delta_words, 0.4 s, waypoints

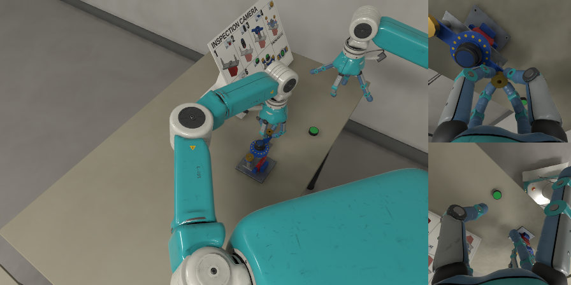R 379 677 751, 0 100 0, -64 0 -77, 50, tips 0 -32 123, 93 0 111, 0 32 123, -95 0 110. L 170 774 658, 0 100 0, -75 0 66, 19, tips 0 16 123, 17 0 123, 0 -16 123, -16 0 122. Camera 897, 0 78 62, 100 0 0

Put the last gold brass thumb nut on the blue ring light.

R open 1t500500500i503500497m500500500r498500499 L down 4 close 15t500491496i486501493m500515493r513501494
